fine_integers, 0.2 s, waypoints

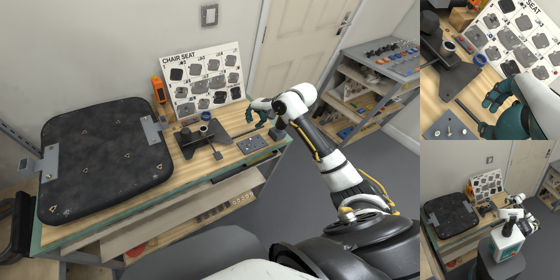R 491 -376 158, 6 3 -100, 94 35 7, 21, tips 15 29 124, 24 65 125, 7 65 125, -10 40 66, -22 39 60. Base. Head -20 50. Camera 72 -31 677, 59 -22 -78, -34 -94 0
49147,-37623,15757,17757,25493,937,2079,1498,2900,12420,2387,6473,12543,663,6485,12493,-1003,3987,6638,-2157,3910,5960,0,0,0,-3480,8734

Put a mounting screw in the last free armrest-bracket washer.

49411,-38031,12698,18039,25192,972,2072,1508,2889,12421,2391,6477,12542,664,6452,12490,-1009,4039,6630,-2116,3908,5954,0,0,0,-3474,8734
